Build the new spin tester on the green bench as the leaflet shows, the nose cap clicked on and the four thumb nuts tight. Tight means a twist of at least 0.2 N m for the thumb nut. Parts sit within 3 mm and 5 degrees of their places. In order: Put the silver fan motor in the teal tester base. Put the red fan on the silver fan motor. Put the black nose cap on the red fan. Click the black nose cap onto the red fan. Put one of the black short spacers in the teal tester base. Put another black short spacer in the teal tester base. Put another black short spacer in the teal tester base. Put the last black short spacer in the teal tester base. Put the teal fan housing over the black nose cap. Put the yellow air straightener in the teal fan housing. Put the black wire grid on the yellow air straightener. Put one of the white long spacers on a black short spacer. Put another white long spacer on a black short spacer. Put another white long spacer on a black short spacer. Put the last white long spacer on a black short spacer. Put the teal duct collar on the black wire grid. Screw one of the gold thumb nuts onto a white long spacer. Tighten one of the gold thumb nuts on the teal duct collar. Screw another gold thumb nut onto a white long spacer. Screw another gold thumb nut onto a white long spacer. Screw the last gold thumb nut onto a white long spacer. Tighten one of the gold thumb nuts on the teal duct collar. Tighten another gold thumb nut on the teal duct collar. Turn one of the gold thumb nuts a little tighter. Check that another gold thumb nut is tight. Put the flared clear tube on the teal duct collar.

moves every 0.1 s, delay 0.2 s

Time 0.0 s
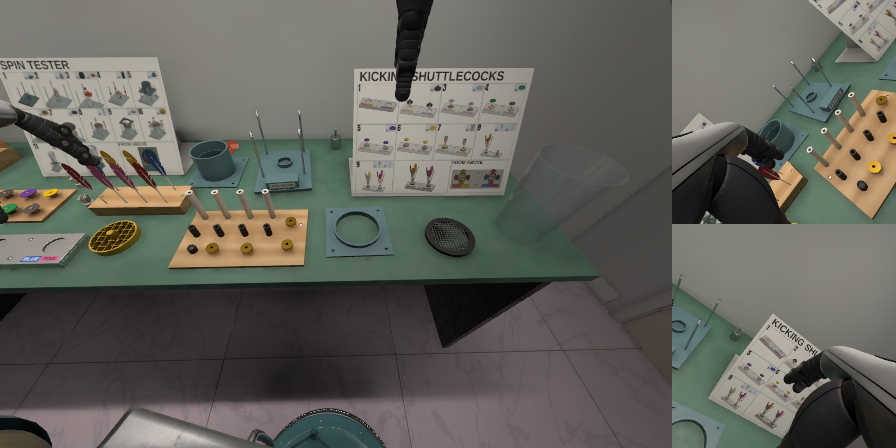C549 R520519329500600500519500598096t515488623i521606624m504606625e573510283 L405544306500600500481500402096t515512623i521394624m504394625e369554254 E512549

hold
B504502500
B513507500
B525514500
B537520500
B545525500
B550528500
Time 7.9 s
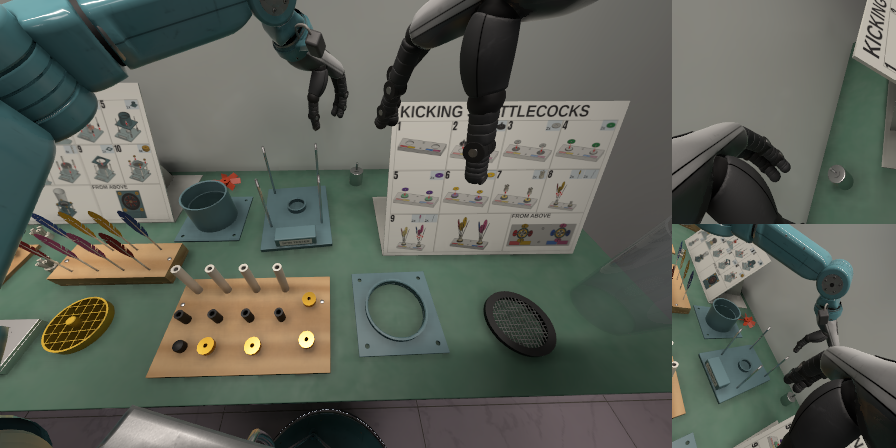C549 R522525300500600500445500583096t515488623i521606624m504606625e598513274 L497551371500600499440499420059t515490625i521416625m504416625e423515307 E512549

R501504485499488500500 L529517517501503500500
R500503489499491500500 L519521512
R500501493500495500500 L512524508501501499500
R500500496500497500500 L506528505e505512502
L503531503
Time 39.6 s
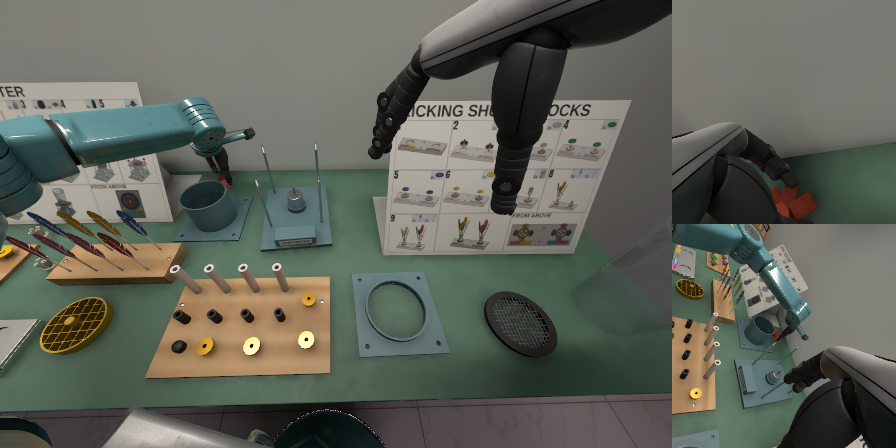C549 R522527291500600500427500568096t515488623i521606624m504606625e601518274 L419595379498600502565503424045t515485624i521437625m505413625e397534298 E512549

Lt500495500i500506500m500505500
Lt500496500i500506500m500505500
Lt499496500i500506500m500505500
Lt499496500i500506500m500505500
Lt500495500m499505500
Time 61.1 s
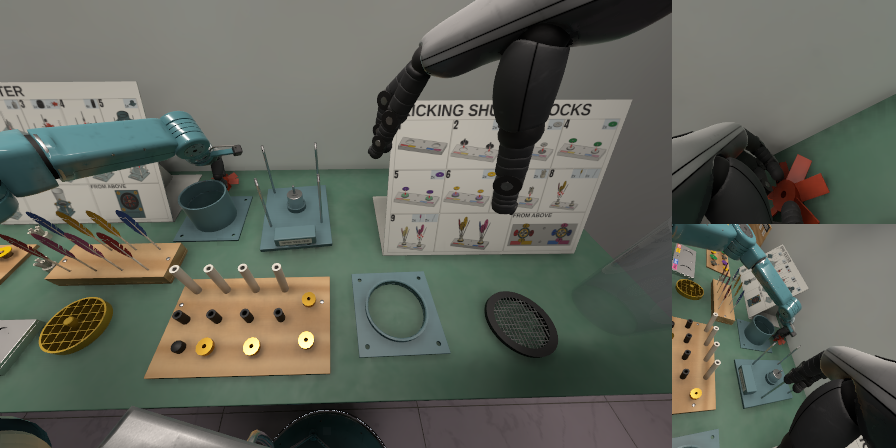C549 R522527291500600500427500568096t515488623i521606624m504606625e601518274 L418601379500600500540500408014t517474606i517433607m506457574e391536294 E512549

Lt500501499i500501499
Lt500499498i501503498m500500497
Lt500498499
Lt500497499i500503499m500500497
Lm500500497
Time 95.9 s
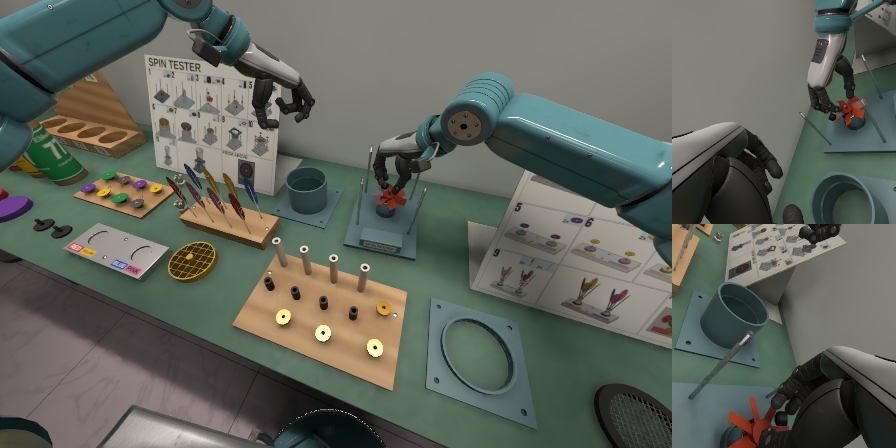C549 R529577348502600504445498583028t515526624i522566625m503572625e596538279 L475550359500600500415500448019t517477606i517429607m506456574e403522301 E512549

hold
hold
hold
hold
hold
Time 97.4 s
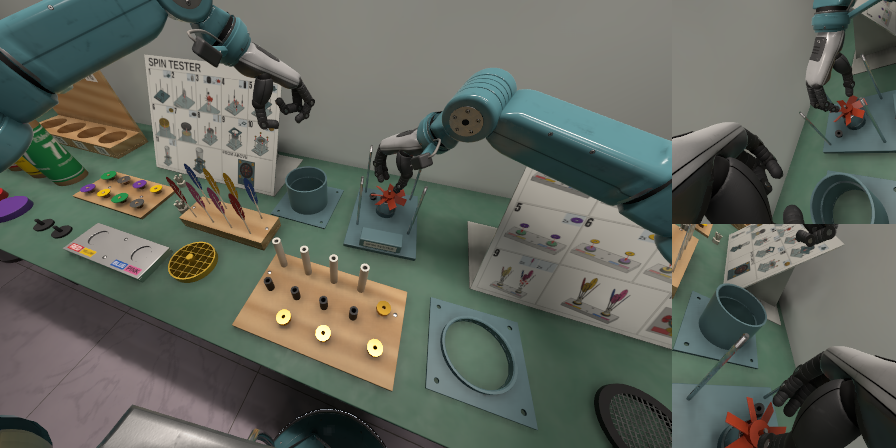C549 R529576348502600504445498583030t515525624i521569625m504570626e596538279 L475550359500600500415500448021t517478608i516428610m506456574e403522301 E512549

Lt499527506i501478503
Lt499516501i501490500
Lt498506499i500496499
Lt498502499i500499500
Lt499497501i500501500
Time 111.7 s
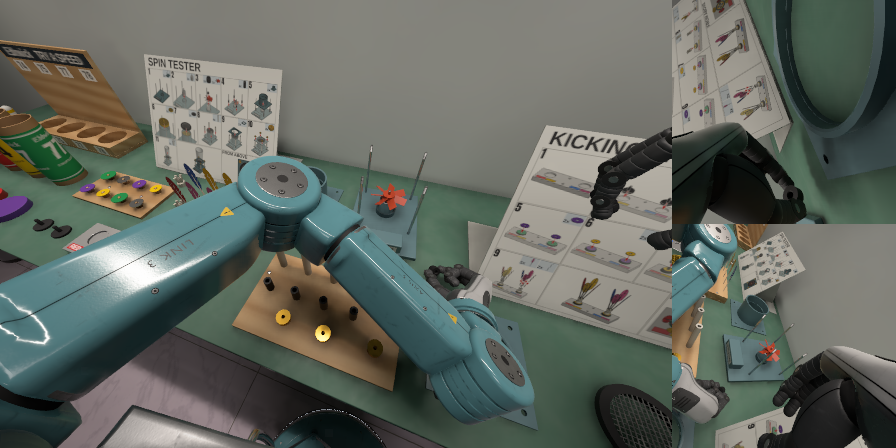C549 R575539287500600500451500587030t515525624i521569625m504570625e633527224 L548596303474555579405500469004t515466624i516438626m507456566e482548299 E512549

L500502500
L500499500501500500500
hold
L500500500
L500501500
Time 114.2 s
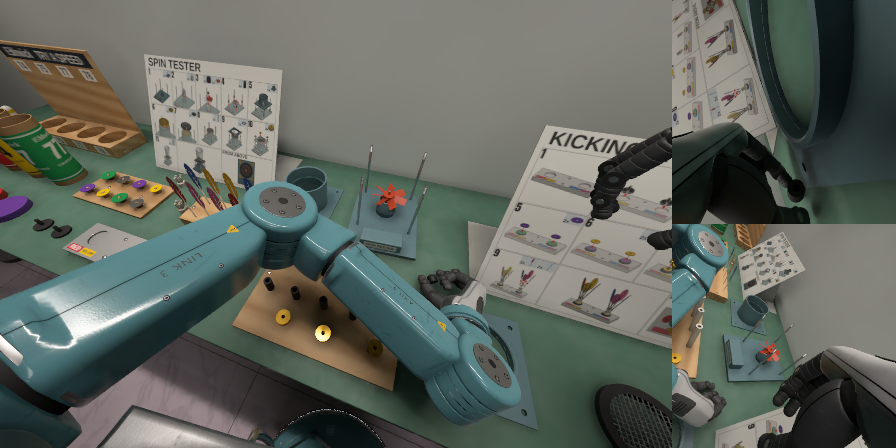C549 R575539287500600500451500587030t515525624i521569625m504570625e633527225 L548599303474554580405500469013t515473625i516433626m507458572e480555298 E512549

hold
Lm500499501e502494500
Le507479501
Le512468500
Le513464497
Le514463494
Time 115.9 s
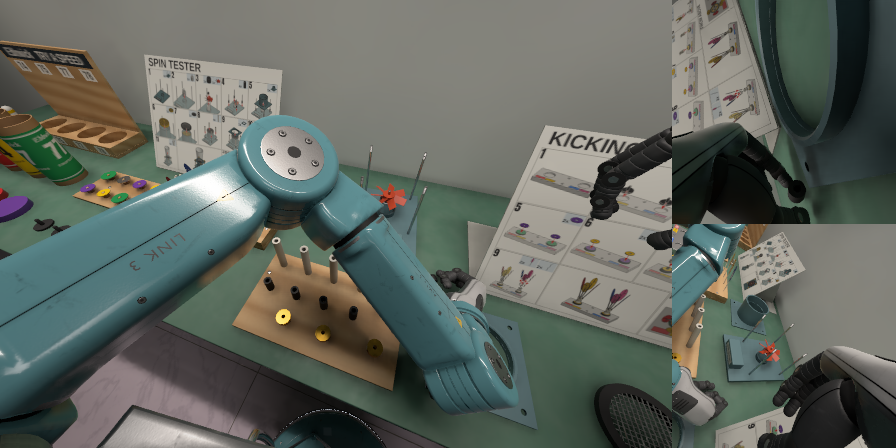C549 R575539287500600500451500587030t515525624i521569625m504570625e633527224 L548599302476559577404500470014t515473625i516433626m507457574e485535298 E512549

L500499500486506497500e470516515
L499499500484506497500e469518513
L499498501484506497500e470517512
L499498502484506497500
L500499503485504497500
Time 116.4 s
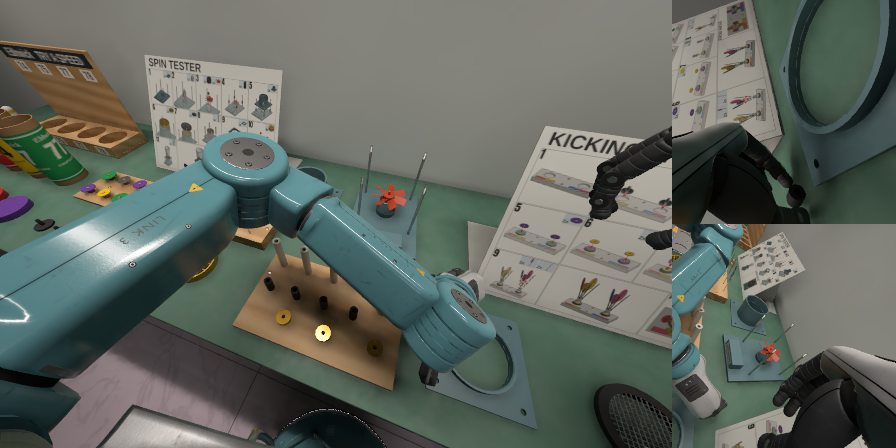C549 R575539287500600500451500587030t515525624i521569625m504570625e633527224 L548599301487578562402499481014t515473625i516433626m507457574e471543306 E512549

L500498503486502498500
L500499502486500498500
L500499502488500498500
L499500502491500499500
L499500501495500500500
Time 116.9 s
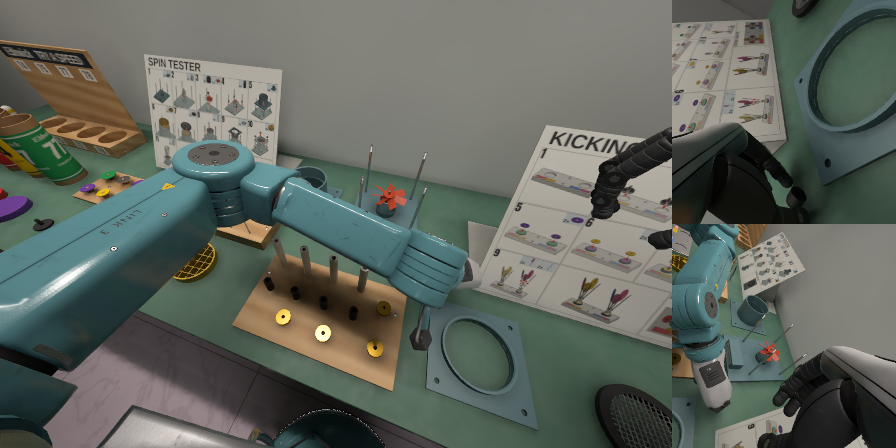C549 R575539287500600500451500587030t515525624i521569625m504570625e633527225 L548599301495592539401500487014t515473625i516433626m507457574e460546309 E512549

L500500500498500500500
hold
hold
hold
Le501486501
Le503473502
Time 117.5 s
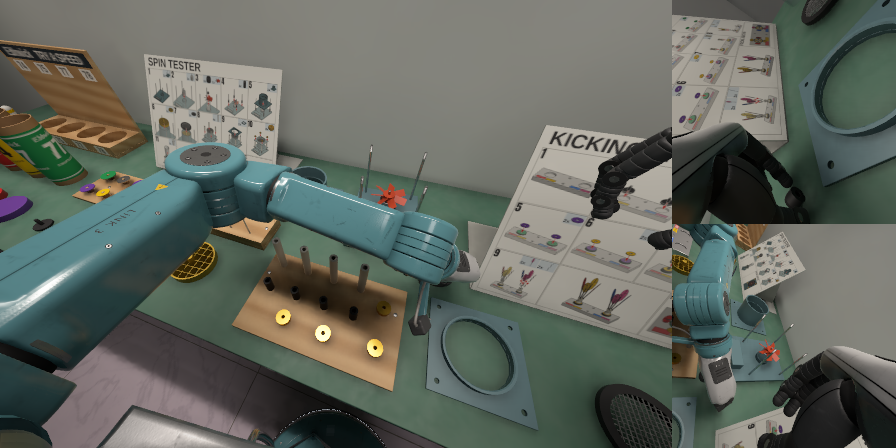C549 R575539287500600500451500587030t515525624i521569625m504570625e633527225 L548599302496595531401500487014t515473625i516433626m507457574e458547310 E512549

Le505467501
Le506467500
Le507469498
L500500500
hold
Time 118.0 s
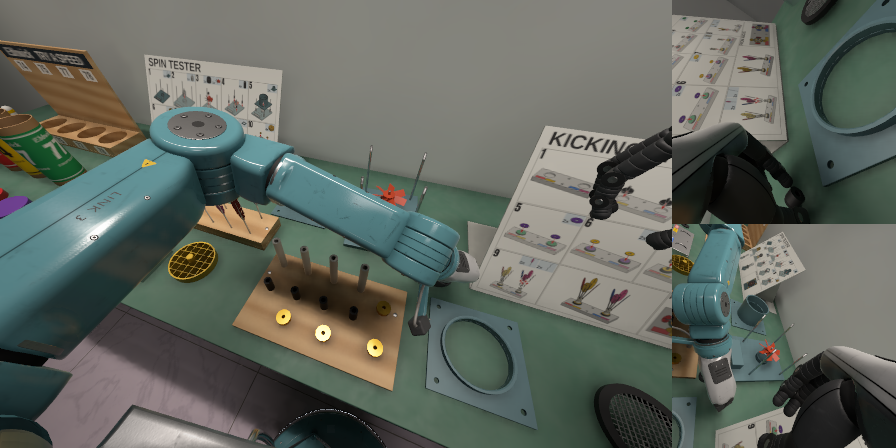C549 R575539287500600500451500587030t515525624i521569625m504570625e633527225 L548599302496595531401500487014t515473625i516433626m507457574e460535310 E512549

hold
L500500502496500499500e496498501
L500500502491500499500
L499500503488500499500
L499500502486500498500
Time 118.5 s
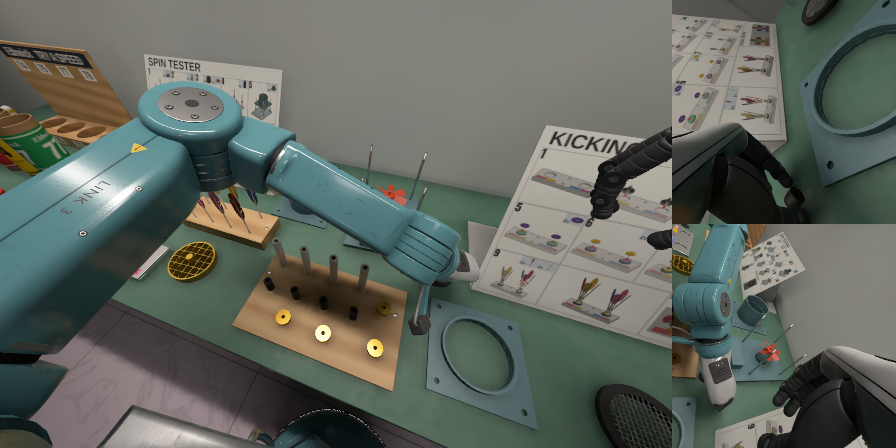C549 R575539287500600500451500587030t515525624i521569625m504570625e633527225 L548599302496596529401500487014t515473625i516433626m507457574e461530310 E512549

L500500503484500498500
L500499503484500498500
L500500503484500498500
L500500503485500498500
L500500503487500498500
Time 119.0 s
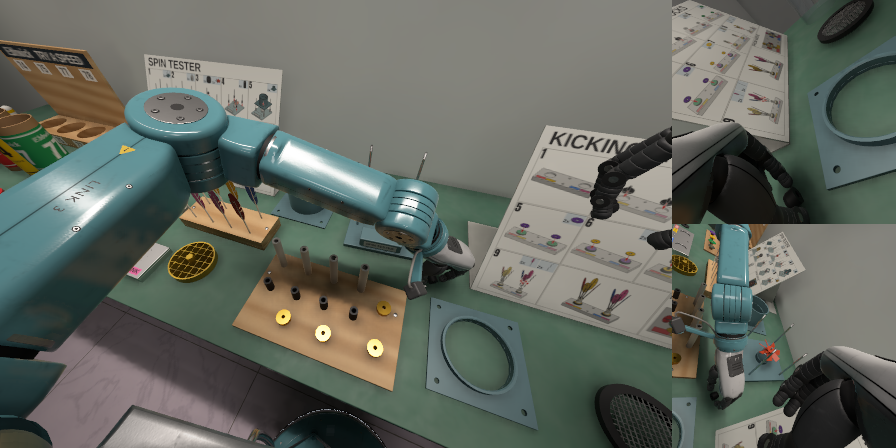C549 R575539287500600500451500587030t515525624i521569625m504570625e633527225 L548599302499600504401500487014t515473625i516433626m507457574e455533311 E512549

L500500502490500499500
L499500501494500499500
L500500500
hold
hold
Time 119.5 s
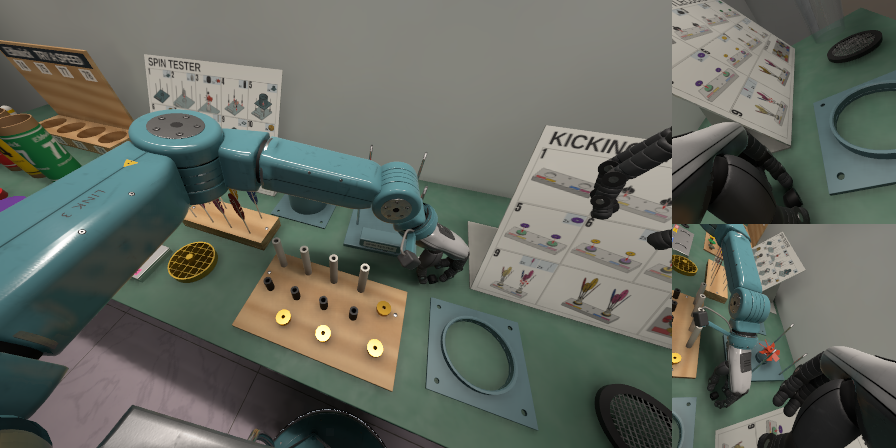C549 R575539287500600500451500587030t515525624i521569625m504570625e633527224 L548599302502599483401500488014t515473625i516433626m507457574e452538312 E512549

hold
L499501500
L499501500500501501500
hold
L500501501
L500501500500501500500
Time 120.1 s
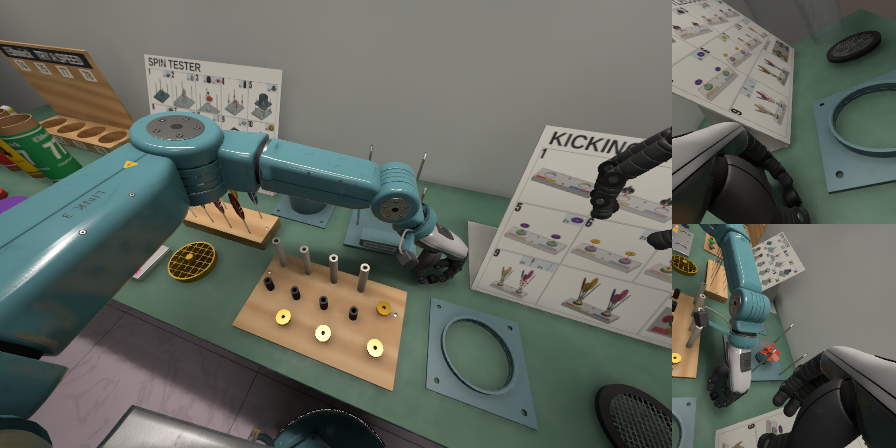C549 R575539287500600500451500587030t515525624i521569625m504570625e633527225 L548599302502599483401500488014t515473625i516433626m507457574e452539312 E512549

L500501500
L500501500500501500500
hold
hold
Lt500496500i499504500
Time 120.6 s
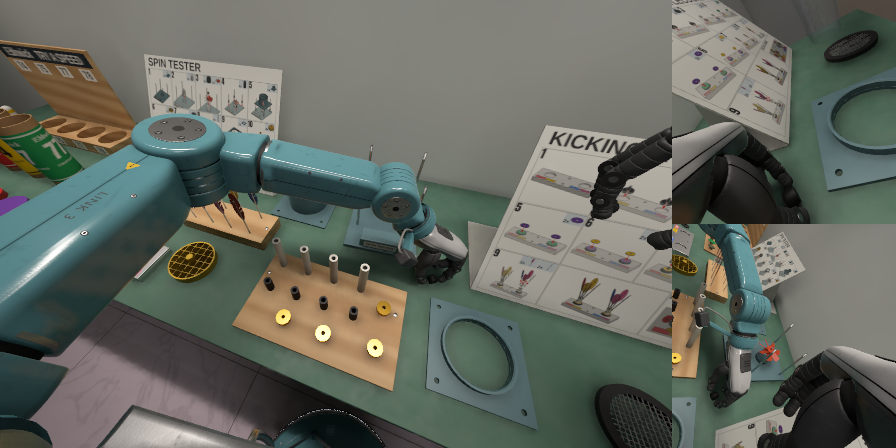C549 R575539287500600500451500587030t515525624i521569625m504570625e633527225 L548600302501598483401499490014t515473625i516433626m507457574e452539311 E512549

Lt500494500i500506500
Li500507500
Lt500495500i501508500
Lt500495500i501508500
Lt500497499i501505498
Lt500494498i501507497m500500498
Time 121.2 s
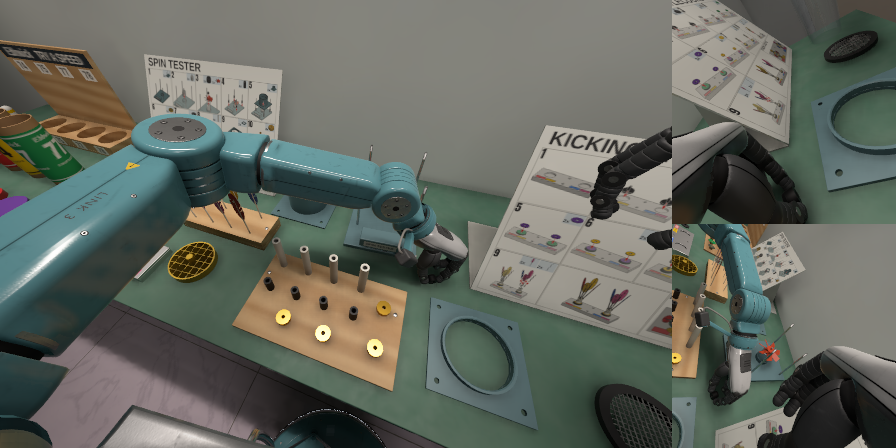C549 R575539287500600500451500587030t515525624i521569625m504570625e633527225 L548599303501599483401500490005t515468625i515439627m507456574e452539311 E512549

Lt501494498m500500497
Lm500500497
Lm500500497
L500500501
L500499501m500500497
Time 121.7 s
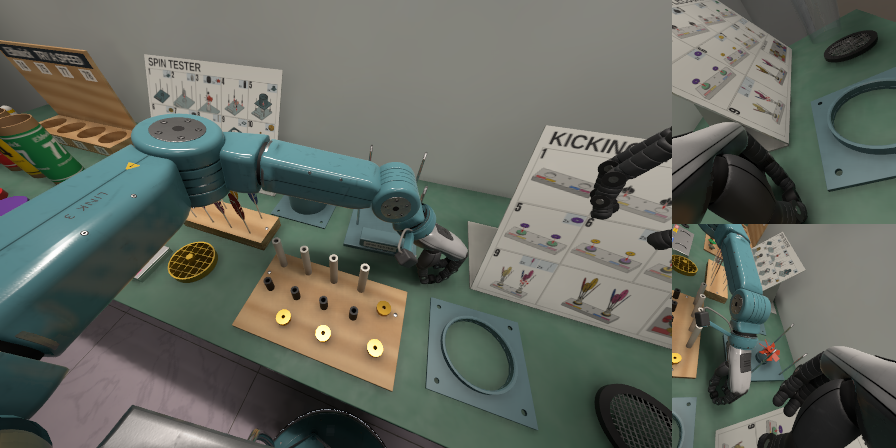C549 R575539287500600500451500587030t515525624i521569625m504570625e633527225 L548600303501599483401499490004t515468625i516440626m507456571e452539311 E512549

L500498500502501500500
L500497499506501500500e502488500
L501497497510500500500
L501497496514500501500
L500498496516500502500
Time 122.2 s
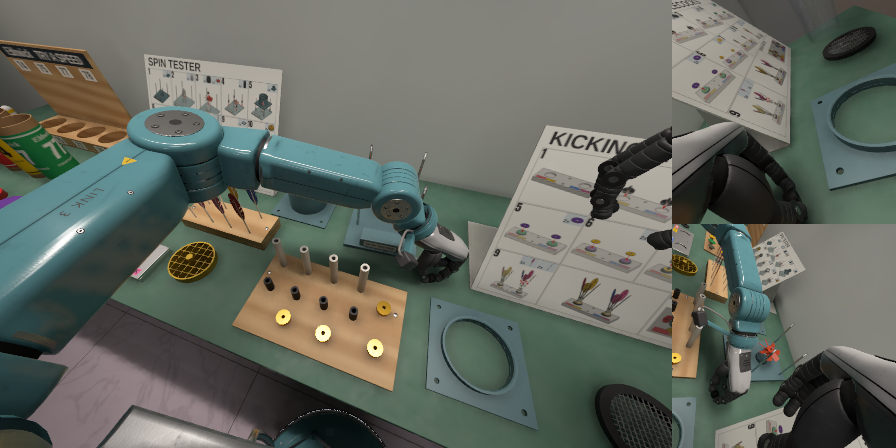C549 R575539287500600500451500587030t515525624i521569625m504570625e633527225 L548599303501599489400500490005t515468625i516440626m507456568e453537311 E512549

L500499497518500502500m500500499
L500500496519500502500
L500500496519500502500
L500501497519500502500e515493495
L500501497519500501500
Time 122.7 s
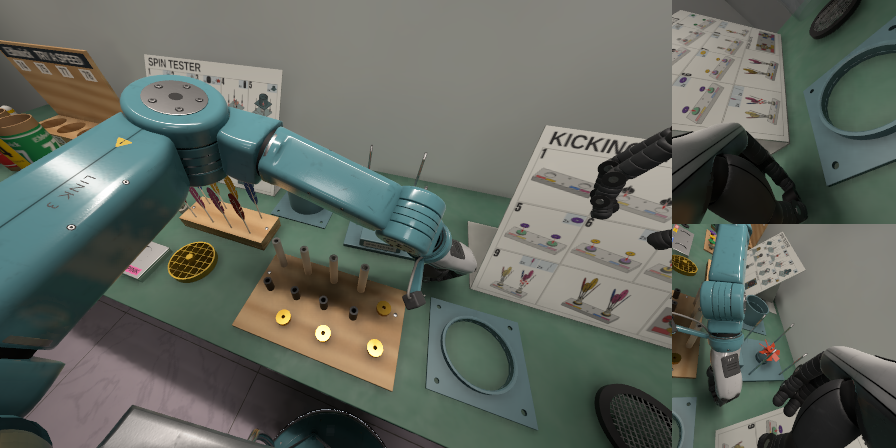C549 R575539287500600500451500587030t515525624i521569625m504570625e633527225 L548598302498598520400500490005t515468625i516440626m507456567e457529310 E512549

L501501496519500501500
L501502496519500502500e517508495
L500502497519500502500e516514496
L500502497519500502500e516517495
L500503497518500502500e516519494
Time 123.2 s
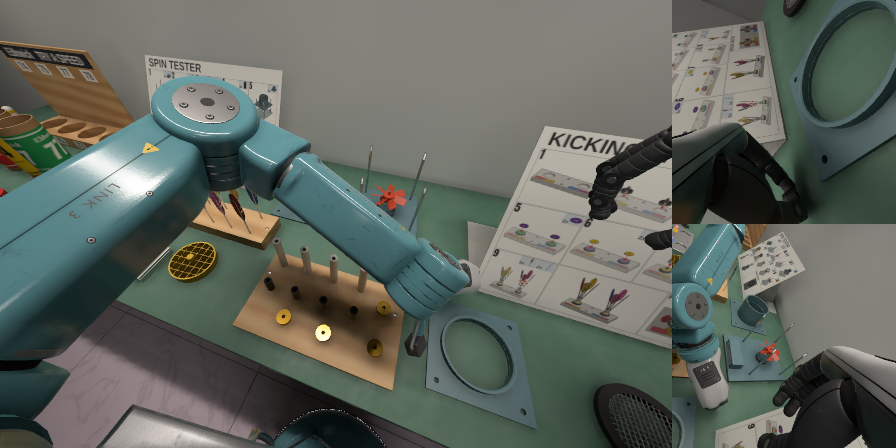C549 R575539287500600500451500587030t515525624i521569625m504570625e633527225 L548599302495585552400500490005t515468625i516440626m507456567e466529308 E512549

L501502498518500502500e515519493
L500503498516500501500e513518494
L500503499512500501500e510514494
L500503499509500501500e507512496
L500501499506500501500
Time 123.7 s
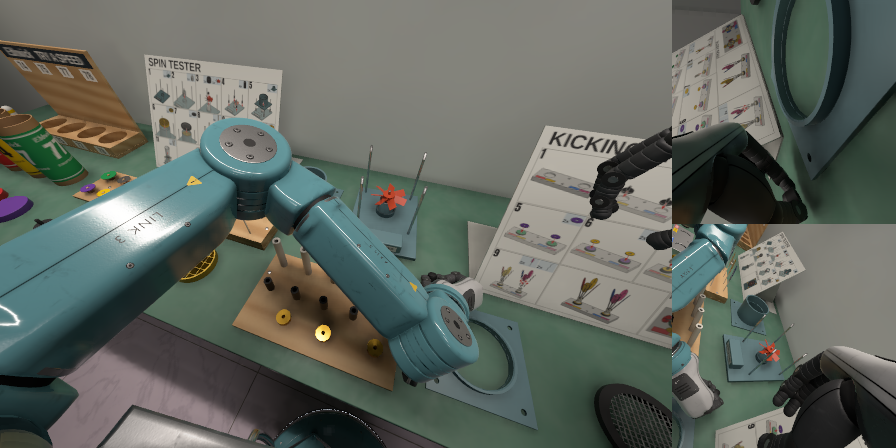C549 R575539287500600500451500587030t515525624i521569625m504570625e633527224 L548599301493566575400500490005t515468625i516441626m507456567e473538305 E512549

L500501499e500508499
hold
hold
hold
hold
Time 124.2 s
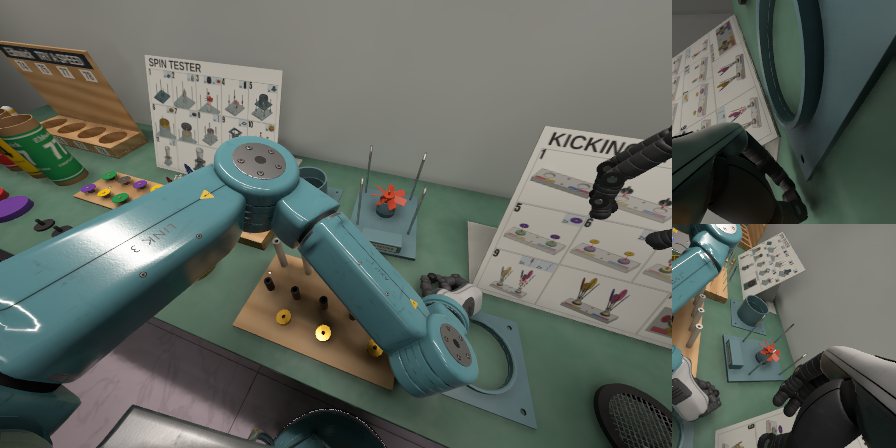C549 R575539287500600500451500587030t515525624i521569625m504570625e633527225 L548599301492560579400500490005t515468625i516441626m507456567e475543304 E512549

L500501500
L500502500e498509501
L500503500
L500503500e496511500
hold
hold
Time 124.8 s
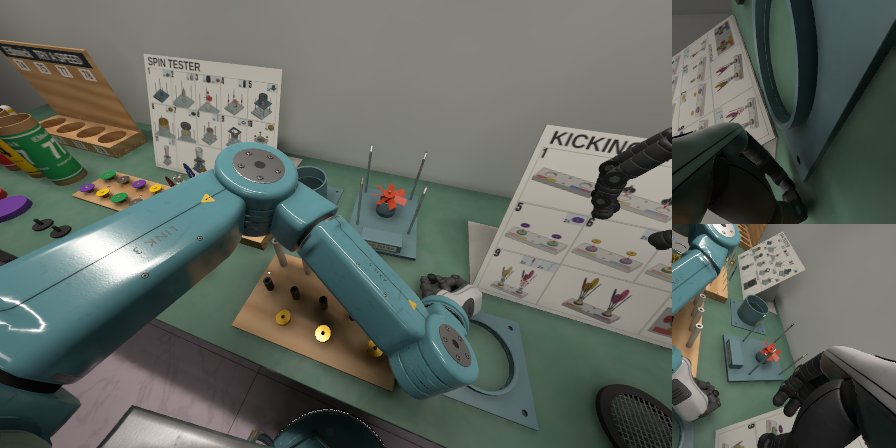C550 R575539287500600500451500587030t515525624i521569625m504570625e633527224 L548600301492560579400500490005t515468625i516441626m507456567e474545304 E512549

hold
hold
hold
Lt500497499i500503499
Lt499500500i500501500
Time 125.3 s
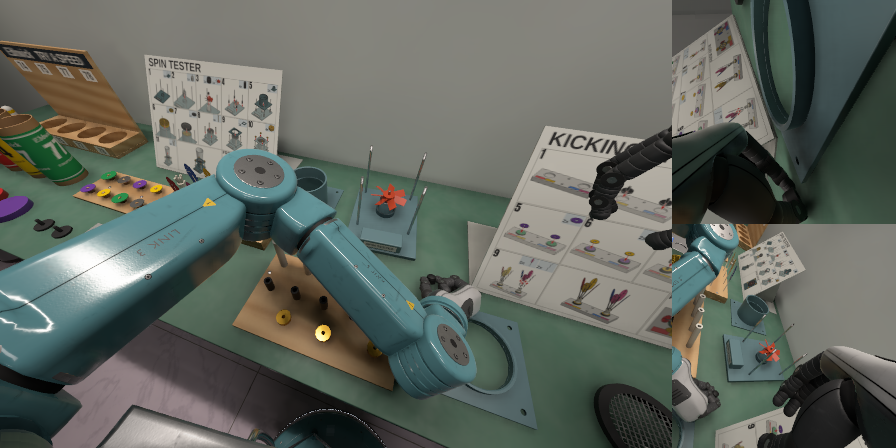C549 R575539287500600500451500587030t515525624i521569625m504570625e633527225 L548601301492560579400500490005t515468625i516441626m507456567e474547304 E512549

Lt500501500i500499500
Lt500502500i500498500
Li500498500
Lt500503500i499497500
Lt500505500i499494500m500500502
Lt501503500m500499503
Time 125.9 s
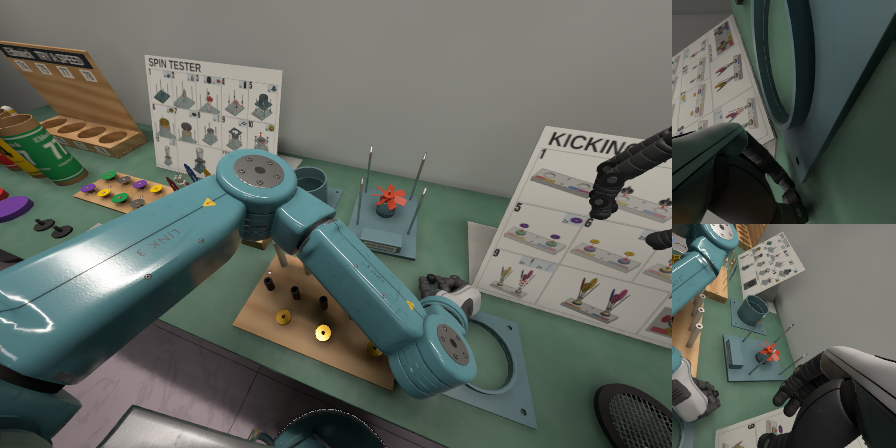C549 R575539287500600500451500587030t515525624i521569625m504570625e633527225 L548601301492560579400500490008t515470625i516438626m507456567e474547304 E512549

Lt500501500m499499504
hold
Lm500500502
Li500500499m500500502
hold
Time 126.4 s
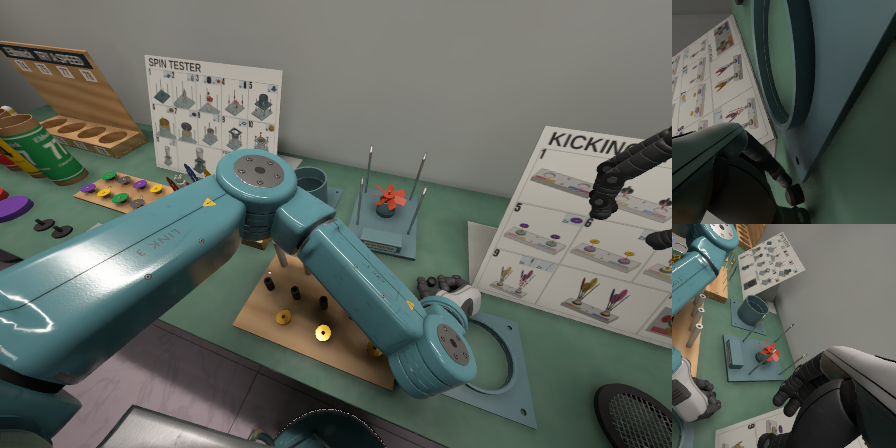C549 R575539287500600500451500587030t515525624i521569625m504570625e633527225 L548601301492560579400500490015t515474625i515432626m506455571e474547304 E512549

Lm500500502
hold
Lm500501501
Lm500501501
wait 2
Le503493500
Le509479499
Le513468496
Le516465493
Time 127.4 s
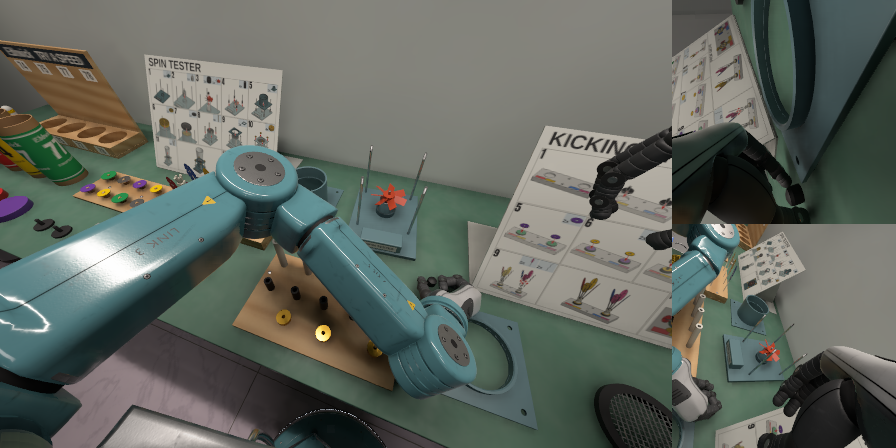C549 R575539287500600500451500587030t515525624i521569625m504570625e633527224 L548600301492560579400500490014t515474625i515432625m506457574e474546304 E512549

Le516465490
Le517466487
Le514471487
hold
hold
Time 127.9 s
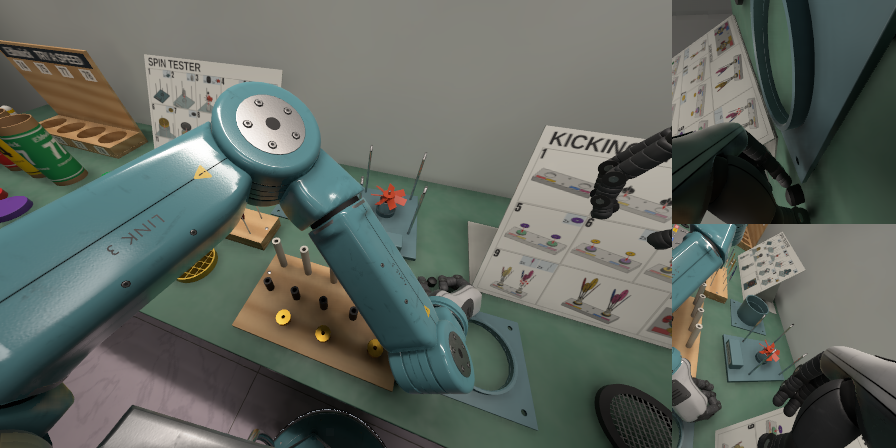C549 R575539287500600500451500587030t515525624i521569625m504570625e633527225 L548600301492560580400500490014t515474625i515432625m506457574e482528300 E512549

hold
hold
L500499500496500499500
L500498500492500499500e487503509
L500498501490500499500e481508514
L500497501488500499500e477512515
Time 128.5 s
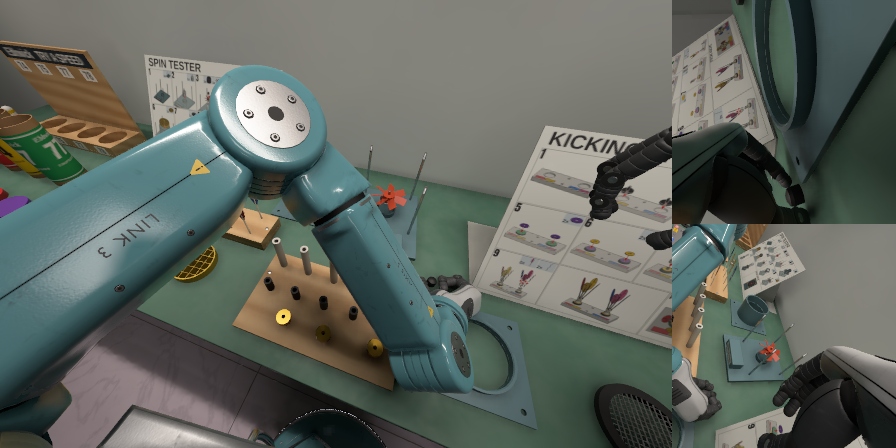C549 R575539287500600500451500587030t515525624i521569625m504570625e633527225 L548600301492562578400500490014t515474625i515432625m506457574e483525299 E512549

L499497502486500499500e474514516
L499497502485500499500e474516514
L499498501484500499500e474518513
L500497502484500498500e475518510
L500498502483500498500e476518509
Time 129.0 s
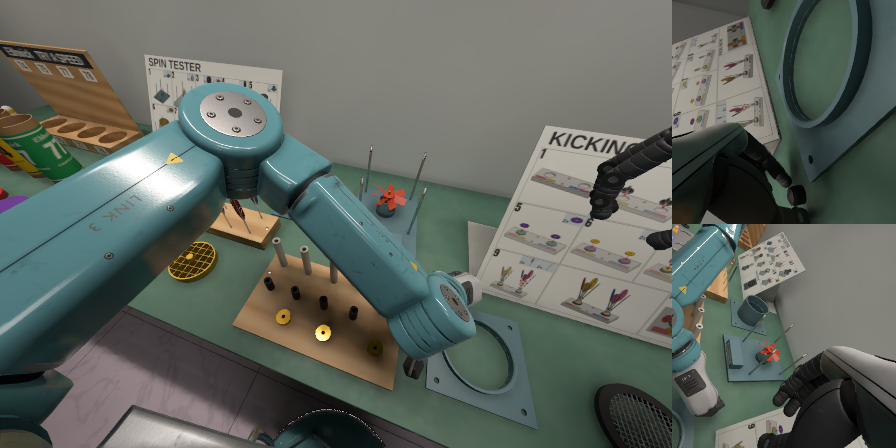C549 R575539287500600500451500587030t515525624i521569625m504570625e633527225 L548600301493578562400499490014t515474625i515432625m506457574e471531306 E512549

L500498503483500498500
L500499503483500498500
L500498503483500498500
L500499503484500499500
L500499503485500499500
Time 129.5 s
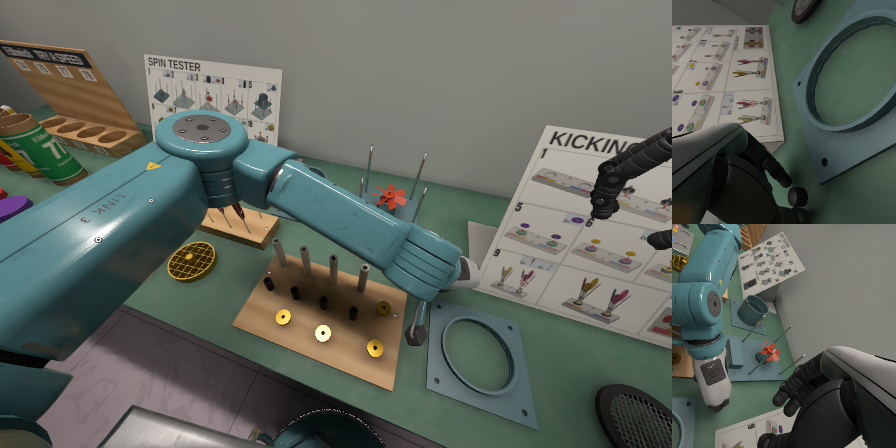C549 R575539287500600500451500587030t515525624i521569625m504570625e633527224 L548599301496593536400500490014t515474625i515432625m506457574e460538310 E512549

L500499503486500498500
L499499503487500498500
L499500502488500499500
L500500502490500500500
hold
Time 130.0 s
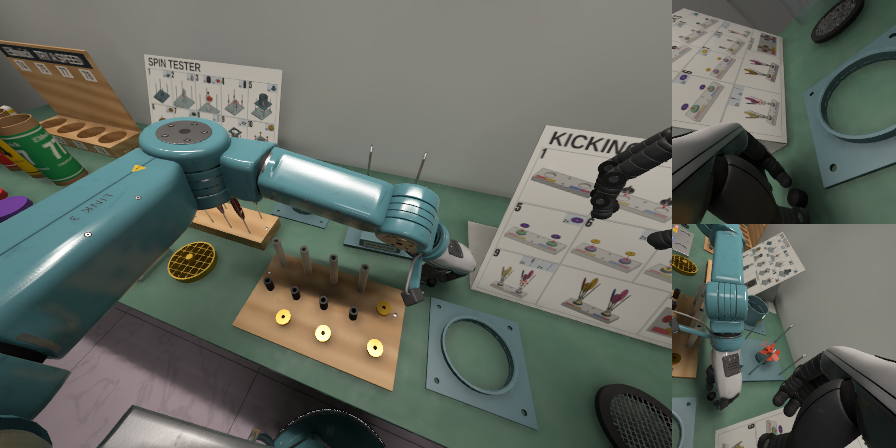C549 R575539287500600500451500587030t515525624i521569625m504570625e633527225 L548599301499600509400500490014t515474625i515432625m506457574e454540311 E512549

L500500500498500500500
hold
hold
L500502500
L500503500501500499500
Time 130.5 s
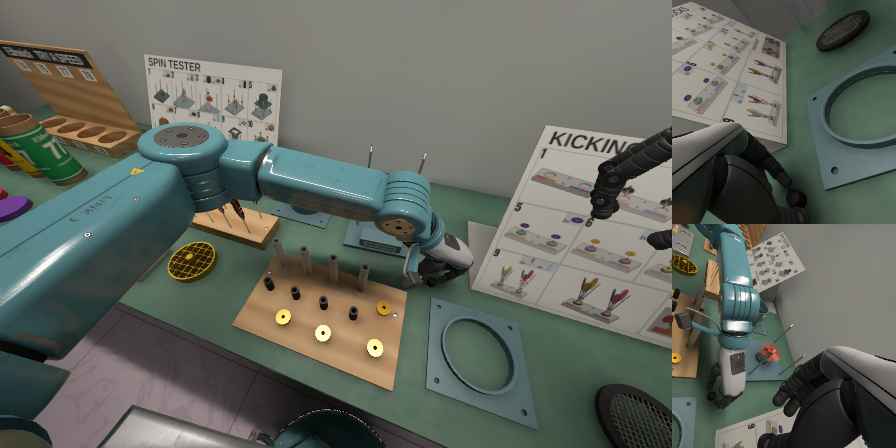C549 R575539287500600500451500587030t515525624i521569625m504570625e633527225 L548599301499600500400499490014t515474625i515432625m506457574e453541311 E512549

L500503500
L500503500
hold
hold
Lt500494499i500504500
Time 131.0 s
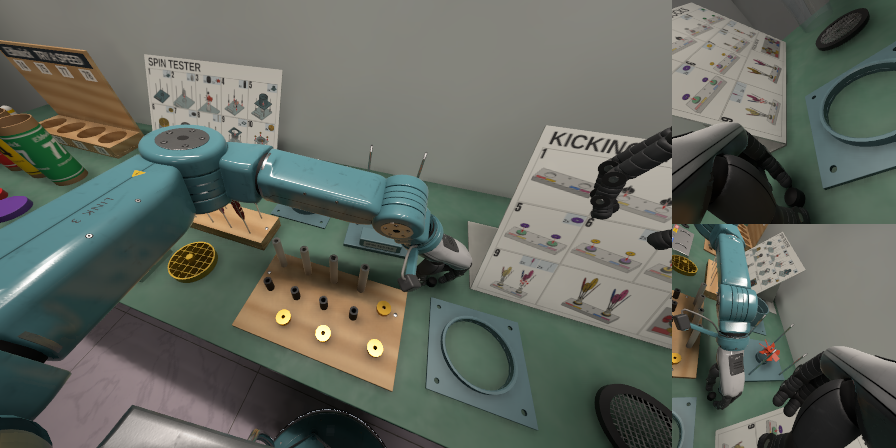C549 R575539287500600500451500587030t515525624i521569625m504570625e633527225 L548600302500600501400501490014t515474625i515432625m506457574e453542311 E512549

hold
Li500504500
Lt500496500i500504500
Li500504500
Lt500497500i501505500
Lt500499500i500502500
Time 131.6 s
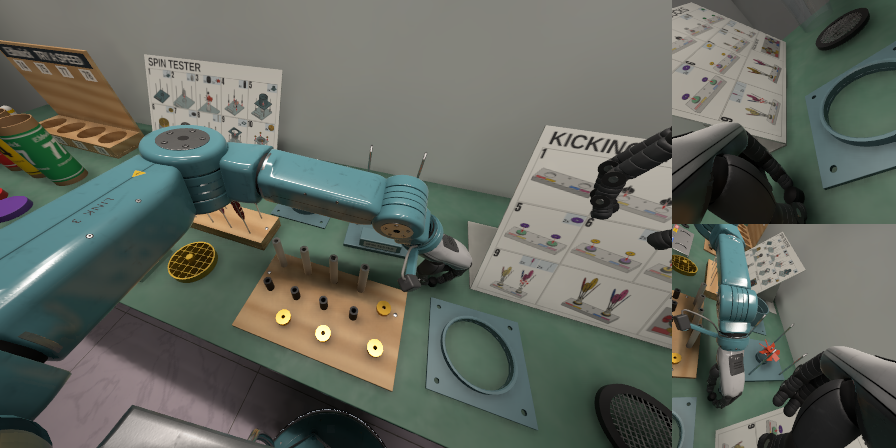C549 R575539287500600500451500587030t515525624i521569625m504570625e633527225 L548600302500600501400501490007t515468624i515436625m506457574e453542311 E512549

Lt501496498i501505498m500500498
Lm500500497
Lt501494499i501506499m500500497
Lt500494499m500500497
Lm500500497
Lm500500497
